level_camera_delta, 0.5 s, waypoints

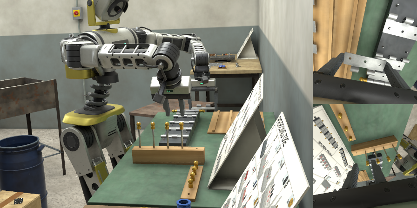R 41 306 1257, 10 85 52, -98 0 19, 33. L 181 430 1830, 0 100 0, -98 0 20, 100. Base. Camera 511, -1 22 98, 100 5 0

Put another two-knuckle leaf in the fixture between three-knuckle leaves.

R500500500500500500500 L422509483499500501491 B500500500
